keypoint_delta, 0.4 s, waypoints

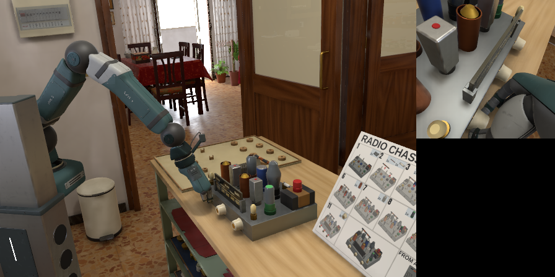R -53 570 1115, 11 86 50, 41 42 -81, 12, tips 16 27 124, 15 65 126, 7 45 63. Base. Camera 1422, -3 32 95, 100 8 0

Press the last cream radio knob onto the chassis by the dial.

R501500500496497507502503494t500494500i500507500m500500501 B500500500
